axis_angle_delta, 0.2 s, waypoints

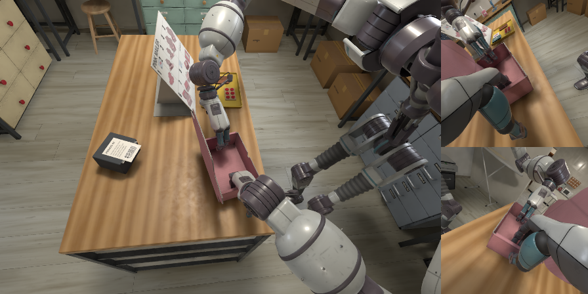R 590 -192 881, 0 3 -100, -5 100 3, 29, tips 24 47 150, 31 96 156, 5 97 156. L 574 65 850, 0 14 -99, -1 99 14, 93, tips 21 0 153, 30 -115 154, 6 -113 154. Base. Camera 774 294 1574, -21 -52 -83, -95 29 6

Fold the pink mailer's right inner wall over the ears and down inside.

right position: 0.0 -0.1 3.5; rotation: 0.43 0.89 -0.16 0.2; gripper: 6.4; thumb: -0.3 -3.0 0.2; index: -0.1 0.5 -0.1; middle: 0.0 0.7 -0.2
left position: -0.1 0.1 -0.6; rotation: 0.97 0.24 0.01 1.2; gripper: 9.8; thumb: 0.0 0.0 0.0; index: 0.0 -0.2 0.0; middle: 0.0 -0.8 0.1
base: 0.0 0.0 0.0
